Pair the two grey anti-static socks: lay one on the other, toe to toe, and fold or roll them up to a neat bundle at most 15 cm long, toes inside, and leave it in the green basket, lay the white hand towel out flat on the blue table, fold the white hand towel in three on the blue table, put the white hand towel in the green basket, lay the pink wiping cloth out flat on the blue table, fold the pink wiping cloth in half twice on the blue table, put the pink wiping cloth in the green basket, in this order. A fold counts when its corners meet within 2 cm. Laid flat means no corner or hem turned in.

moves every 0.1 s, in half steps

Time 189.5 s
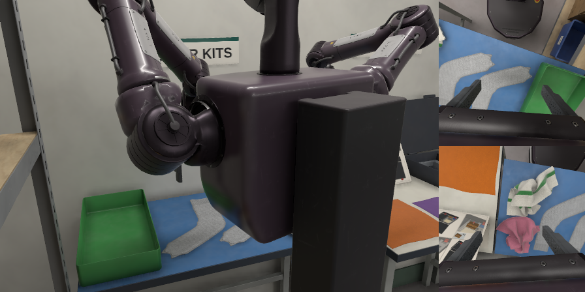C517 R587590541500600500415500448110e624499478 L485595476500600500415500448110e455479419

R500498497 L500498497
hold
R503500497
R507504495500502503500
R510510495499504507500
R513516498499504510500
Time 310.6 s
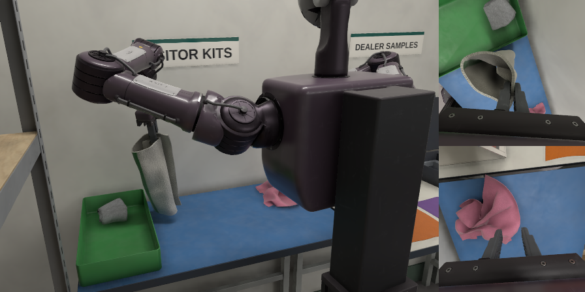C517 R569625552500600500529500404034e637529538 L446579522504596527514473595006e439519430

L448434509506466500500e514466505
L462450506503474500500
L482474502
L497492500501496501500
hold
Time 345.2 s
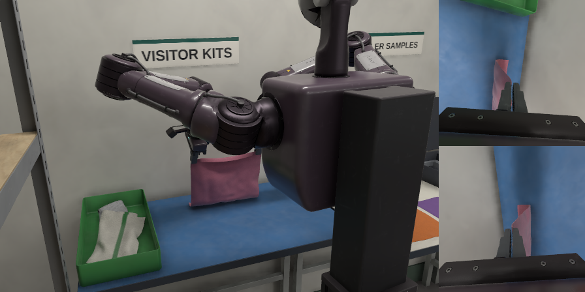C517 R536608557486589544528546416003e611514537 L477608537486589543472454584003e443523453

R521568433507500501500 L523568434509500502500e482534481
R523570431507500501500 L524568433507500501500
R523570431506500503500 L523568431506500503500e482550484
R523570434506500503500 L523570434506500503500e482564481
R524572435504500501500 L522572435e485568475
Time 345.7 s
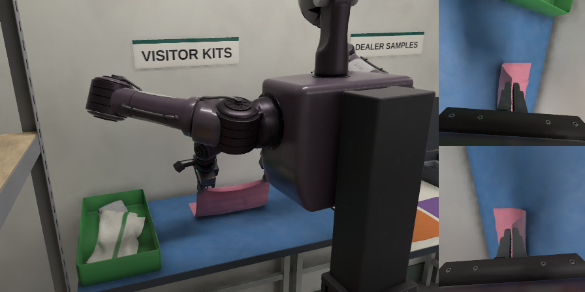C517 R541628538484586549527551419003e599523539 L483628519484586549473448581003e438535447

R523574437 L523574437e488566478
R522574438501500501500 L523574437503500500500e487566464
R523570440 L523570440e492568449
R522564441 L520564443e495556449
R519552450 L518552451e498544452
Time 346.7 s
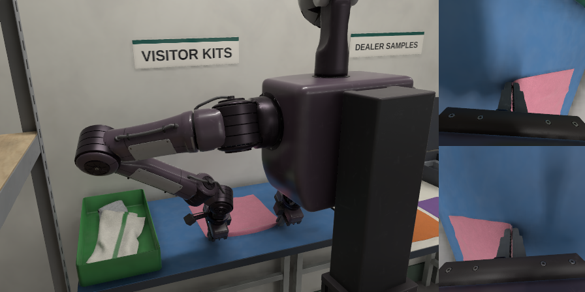C517 R549656514483585550526553419003e576549534 L491655494483585550474447581003e435559430

L503500500
hold
R504502493500500500500
R504502493500500500521 L503502497500500500522
R504498493 L504498496
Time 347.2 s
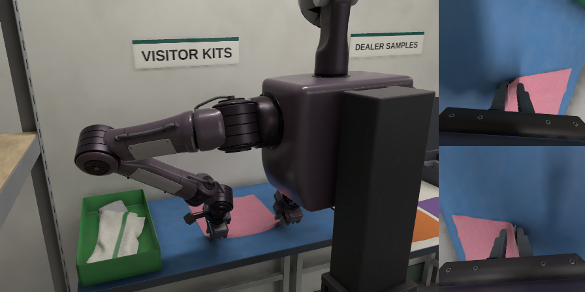C517 R549654516483584552526555421024e575548533 L491654496483584552473446580024e435558429

R509500481 L509500484e501506490
R512498470e493496496 L512498473e502508483
R513492468494500497500e491486495 L514492470494502497500e498500482
R509486478490500496500e512474508 L511484480491500495500e501496493
R504480490486500495500 L507482490486500495500
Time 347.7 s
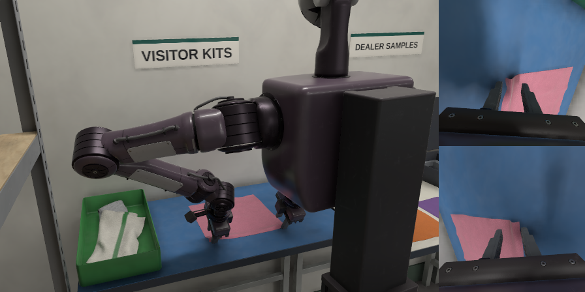C517 R550652511484586549527551419034e574546533 L492652492485586549473449582034e435559426

R504480501481500494500 L503482500481500494500
R500476508477500492500 L498478509479500494500e502492557
R498474509476500494500 L495474509476500494500e502482562
R499472507476500494500 L493470507473498494500e507478561
R499472507476500491500 L495470509473498494500e502472554
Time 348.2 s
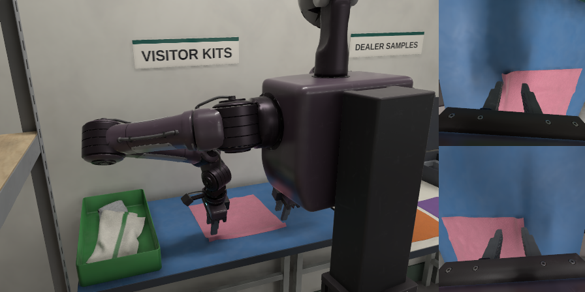C517 R550646513490595530530531410034e591536540 L492646494491595530471468590034e436556438

R496476507481500494500 L496476507480498495500e507476539
R499488504490500499500
L500496500497500500500
hold
L503498500
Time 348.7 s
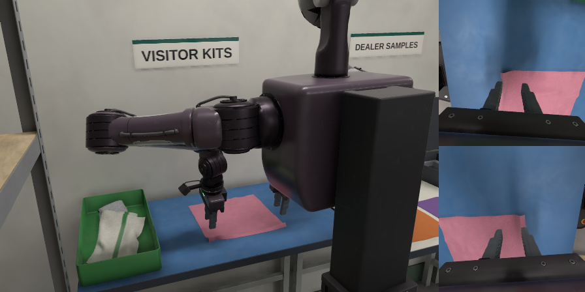C517 R549643514493598521531522407034e598533541 L491643495493597521469478593034e436552443

R499500507499500499510 L500500508499500499510
R491500524 L497500527496500499500
R482502546496500499500 L491500548494500500500
R474502563491500498500 L487500567493500499500
R470502573489502498500e513496501 L483500580491500498500
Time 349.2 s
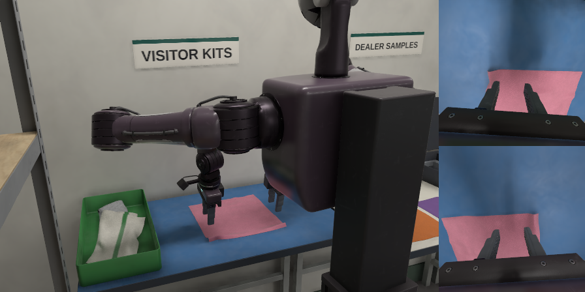C517 R545643523495598517531518407044e602533542 L489643505494598517469482593044e438552449

R468502579489502498500 L482500584490500496500
R466500581490500496500 L484500586490500496500
R465500579491500498500 L484500586490502496500e532494565
R466500581491500498500 L481500586490502496500e540496569
R466500581490500496500 L481500586491500498500e545500569
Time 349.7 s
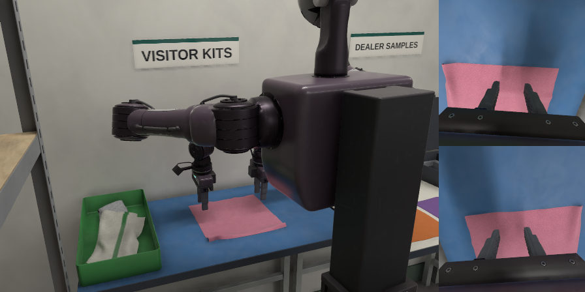C517 R535644546498600507531507405044e599534542 L483644529498600506470494595044e446551466

R466500578490500499500 L482500584491500498500e552498570
R468500576490500499500 L482502581491500498500e564484578
R473502568491500498500 L484500573491500498500e571476574
R478500553494500497500 L487496559494500500500e566484561
R487498534 L490496537497500500500e548498542
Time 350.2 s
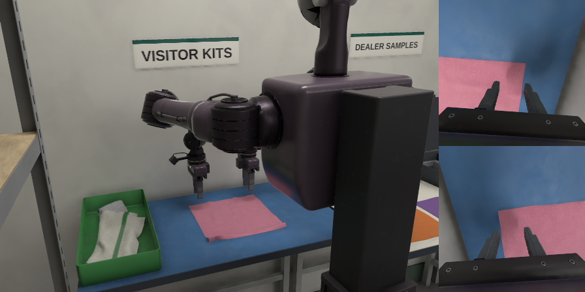C517 R527645566501600497531497405044e586539538 L478645551501600497470503595044e462547485

R495496514 L496496516
L500498500
hold
R501500499500502500500
hold
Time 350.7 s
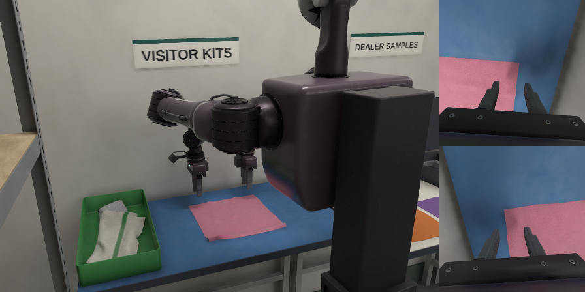C517 R526644568501600497530497405044e584540538 L478644553501600497470503595044e464547487

hold
R501516496500498500494 L501516496500498500494
R500536494e486540498 L503536494
R498548496e484552494 L501548493
R499550499e481546488 L501550496
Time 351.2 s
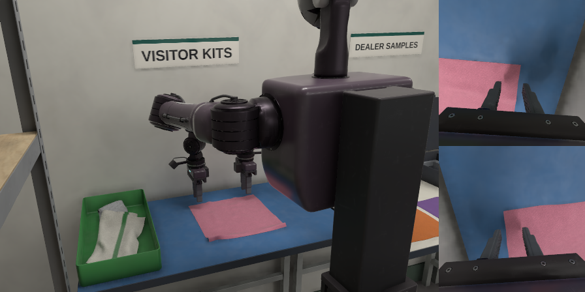C517 R525652568501600497531496405038e583546537 L478651552502600497469503595038e466552487

R500540497e484536488 L501540496
R503526497501498501494e488526495 L501526496501500501493
R504510493e496518499 L503510494
R505506491500500500494e497512497 L504504490500500500494
R505506491 L504504490
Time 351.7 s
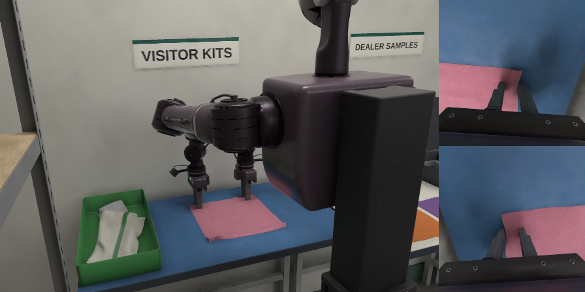C517 R525657567501600497531497405026e582551537 L478657551501600497469503595025e467555487

R504506493500500500494 L502504491500498500494
R507506490 L504504490
R507506490500500500493 L504504490500500500494
R505506488 L505504488
R505506491500500500496 L504504490500500500496
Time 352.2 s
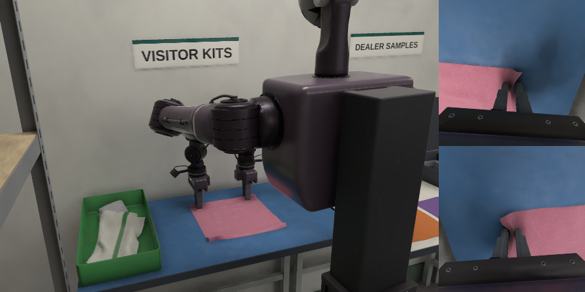C517 R525657566501600497531497405012e583550537 L478657550501600497468503595013e465555486

R505506488 L502504489
R507506490500500500497 L504504490499500499497
R507506487 L502504489
R507506490499500499504 L502504489500500500504
hold
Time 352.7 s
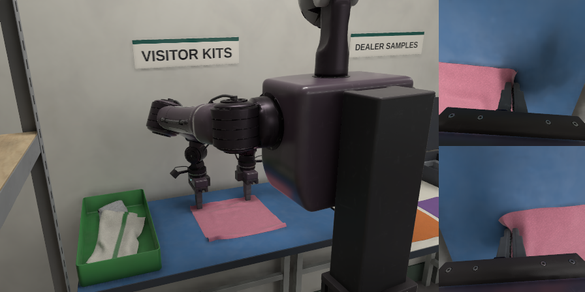C517 R526657564501600497531497405003e584550538 L479657548501600497468503595003e463554485

R505506494500500500500
L503504494
R504506496500500500495 L503504494500500500495
hold
R504506496499500499500
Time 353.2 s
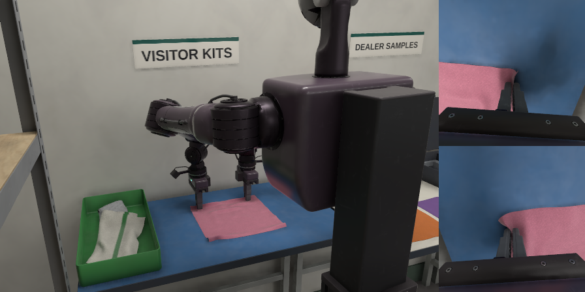C517 R526657564501600498531498405003e585550538 L479657548501600498468502595003e463554485

hold
hold
hold
R504504496 L501502496
R504500496 L501500496
R504494496 L501492496
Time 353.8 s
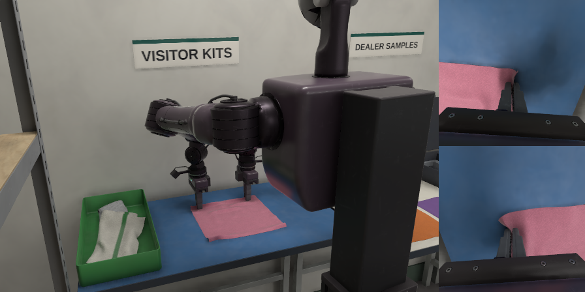C517 R526657563501600497532497405002e585550538 L479657548501600498468502595002e463554485

R503484497 L501484496
R503482500 L503482497
R503490497
hold
R503498497
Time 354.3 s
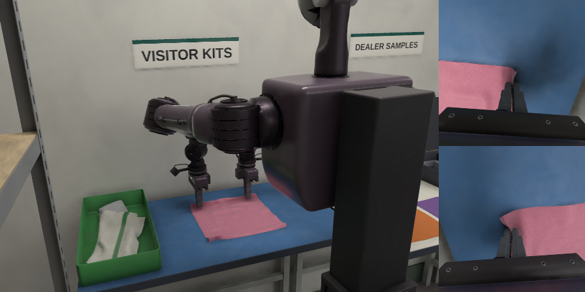C517 R526655563501600497531497405002e585548538 L479655548501600498468503595002e462553484

hold
hold
R507490487504500501500 L505490486503500503500
R512478475510500504500 L510478474507500504500
R516460463513500504500 L516460463513500504500
R519448453513500504500 L518448451514500505500
